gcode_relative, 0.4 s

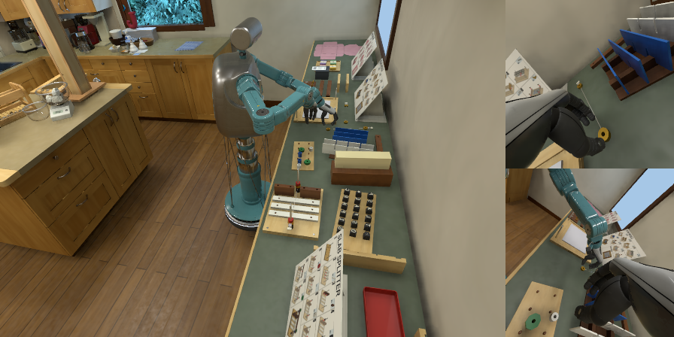R 360 -276 1074, 0 0 -100, 64 77 -1, 33, tips 15 23 124, 21 71 125, 4 71 125. L 534 -78 910, 0 0 -100, -98 18 0, 35, tips 15 -22 124, 21 -72 125, 4 -72 125. Base. Camera -1 -1633 1893, 1 77 -63, 99 -9 -9

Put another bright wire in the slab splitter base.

T2 G91 G1 X0.0 Y-0.3 Z-3.9
